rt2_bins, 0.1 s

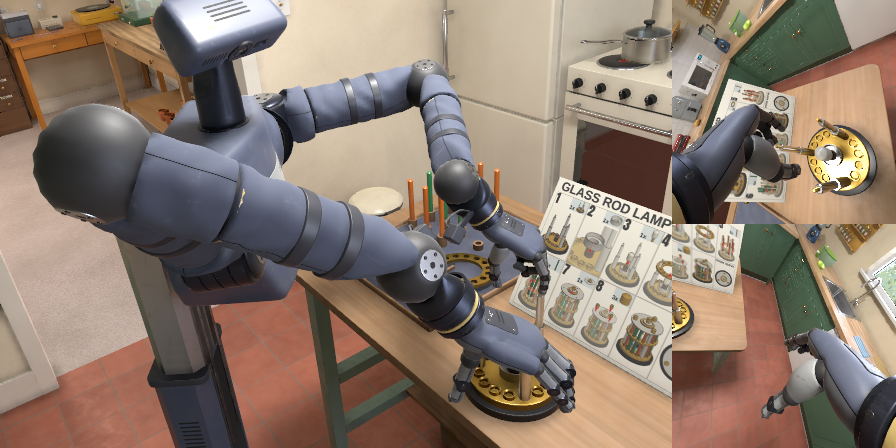R 413 -372 340, 0 0 -100, 100 0 0, 96, tips 15 -12 123, 21 106 124, 4 106 125, -13 107 122, -28 104 102. L 510 -20 235, 5 13 -99, -93 36 0, 39, tips 15 -11 125, 16 -85 127, 6 -44 85, -10 -41 66, -21 -40 59. Base. Camera 287 -917 892, -8 87 -49, 99 3 -11

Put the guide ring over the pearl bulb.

0 128 128 128 128 128 128 0 128 128 128 128 128 128 128 128 128 128 128 128 128 128 128 128 128 128 128 128 128 8 128 131 127 131 126 128 128 110 129 128 128 128 128 128 128 128 128 128
